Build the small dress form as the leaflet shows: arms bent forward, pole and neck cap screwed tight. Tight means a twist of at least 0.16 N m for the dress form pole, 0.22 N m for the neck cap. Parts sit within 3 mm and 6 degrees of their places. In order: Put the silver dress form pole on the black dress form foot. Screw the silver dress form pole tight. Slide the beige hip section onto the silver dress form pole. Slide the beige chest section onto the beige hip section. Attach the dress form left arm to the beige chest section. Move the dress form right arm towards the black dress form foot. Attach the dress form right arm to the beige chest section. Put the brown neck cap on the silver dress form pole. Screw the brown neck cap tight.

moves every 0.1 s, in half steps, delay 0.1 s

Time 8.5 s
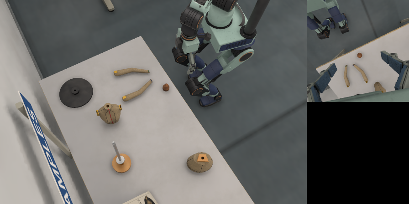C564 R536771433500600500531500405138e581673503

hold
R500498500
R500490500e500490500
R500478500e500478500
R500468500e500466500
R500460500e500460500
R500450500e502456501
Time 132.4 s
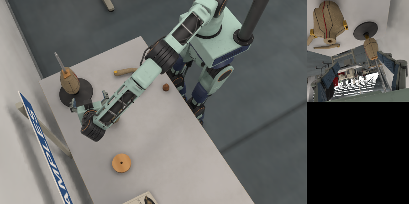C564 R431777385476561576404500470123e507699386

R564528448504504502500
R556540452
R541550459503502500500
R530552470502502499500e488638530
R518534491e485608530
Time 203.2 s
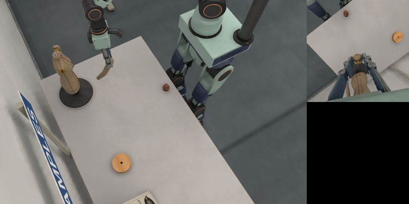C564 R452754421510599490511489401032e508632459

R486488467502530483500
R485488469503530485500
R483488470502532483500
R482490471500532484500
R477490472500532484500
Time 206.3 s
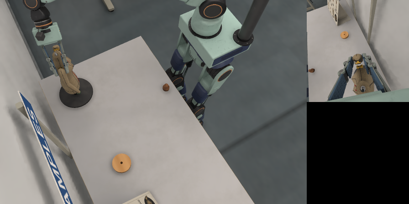C564 R404748406518581444407496464032e475671459

R497506503
R498506501
R500506503
R500506503
R500504503
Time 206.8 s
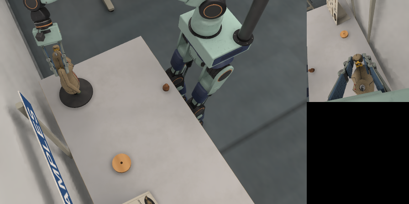C564 R403750407518581444406496465032e475672459

R500504503
hold
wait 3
R500502500
hold
R501504502
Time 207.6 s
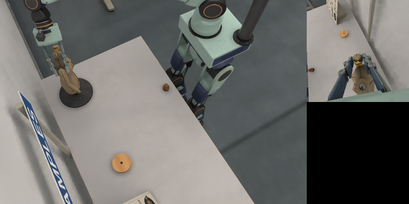C564 R403751407518581444406496465032e475672459

hold
R498502501
R497502500
R500504500
R500504500
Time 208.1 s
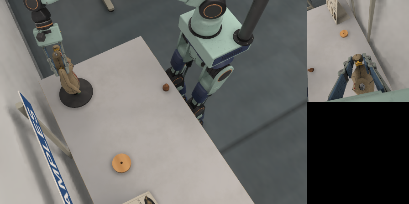C564 R403751407518581444406496465032e475673460

R500502500
hold
R499502498
hold
R500502500
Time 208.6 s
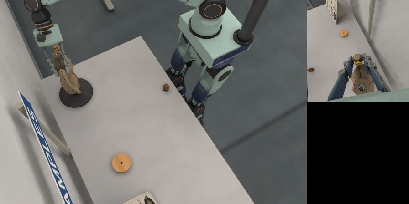C564 R403752407518581444406496465032e474673459

R501502502
R500504500
R499504498
hold
R500502500
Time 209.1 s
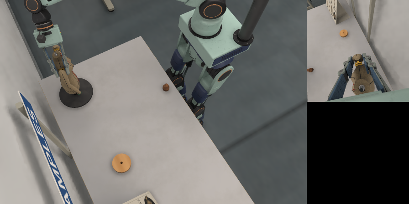C564 R403753407518581444406497465032e474673459

R500504500
R500504500
R500504500
hold
R500502500
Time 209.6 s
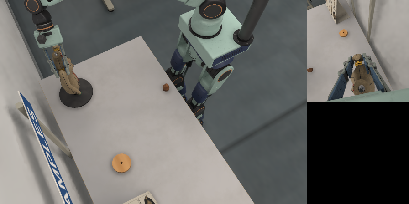C564 R403754407518581444406496465032e474674459

R500504500
hold
R500502500
R500502500
hold
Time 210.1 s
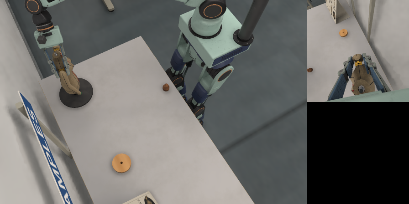C564 R403755407518581444406496465032e474674459

R499504498
R500504500
hold
R503502500
R502502499
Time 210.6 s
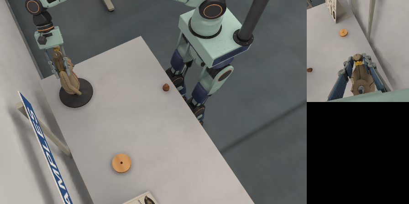C564 R403755407518581444406496465032e474674459

hold
R499502498
R500504500
R500504500
R500504500
R498506501
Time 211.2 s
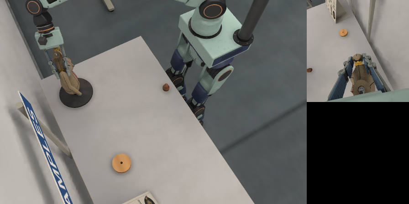C564 R403756407518581444406496465032e474674459

R498508501
R500500500
hold
hold
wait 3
R500500500500500500528
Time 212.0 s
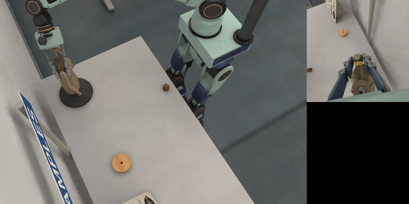C564 R403756407518581444406496465032e474675459

hold
hold
hold
hold
hold
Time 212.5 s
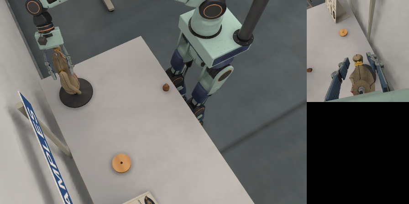C564 R403756407518581444406496465060e474675459

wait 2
R502482496
R502464490
R507452487
R507454487
R507454487
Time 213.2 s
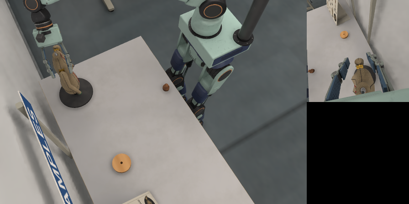C564 R404748405518581444406496465060e475671459

R506456488
R504472492
hold
hold
hold
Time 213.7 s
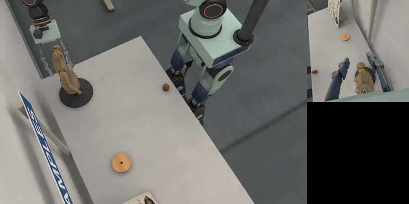C564 R405741403518581445406496465060e477667457

R518504503501498502500
R538508508508494504500
R560512513512490506500
R576516518516486507500
R590522522520484509500
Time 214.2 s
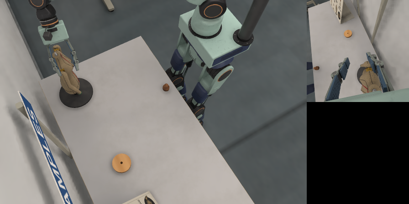C564 R414743405518585450409496460060e482659458

R597526522523482510500
R603530522523480510500
R601532523523480510500
R602538521522478508500
R598542516519476508500
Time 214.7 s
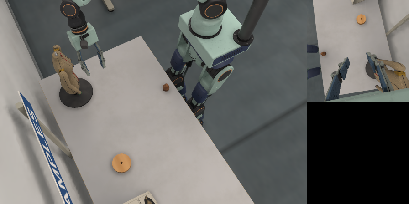C564 R441751411515595471417496444060e499639454

R594548514516474507500
R588552511515472506500
R586560508514468504500
R585568506511466504500e504500486
R579568508508466504500
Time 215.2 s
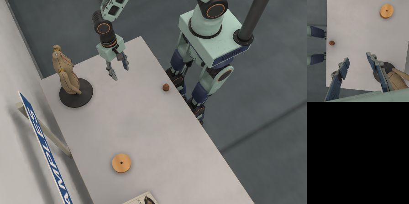C564 R466766414514598489435500424060e509632449

R576570511507466502500
R573574508507466502500
R572576506507466502500
R572572506505466503500
R576572508505466503500
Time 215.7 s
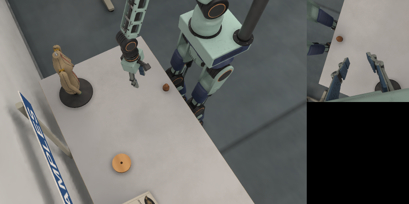C564 R486786416513599499463504407060e506636442

R573574508505468503500
R572578509505472503500
R568576517503476503500
R564572528501482504500
R559564535500490503500
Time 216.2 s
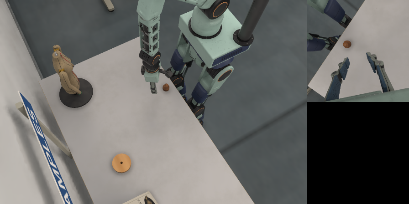C564 R505807419509599506489507401060e502648423

R549552535500496503500
R539538533498500504500
R531528526
R517514515
hold
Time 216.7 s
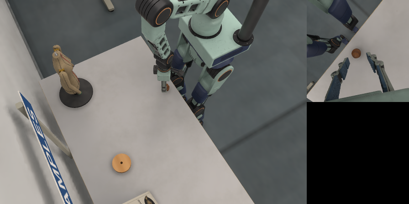C564 R516818427506600505491505401060e500662409

R500500500
hold
R500502500500500500488
R501506502
R504510502498500501500
R504514502497500503500
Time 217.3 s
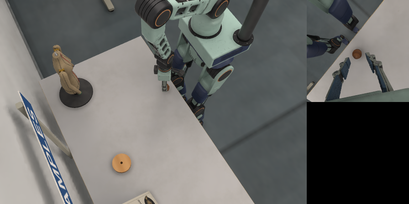C564 R517819428506600505491505401049e499664408

R507520502497500503500
R507524502497500505500
R505524503497500505500
R505522503497500505500e501536476
R503522503497498505500e501536479
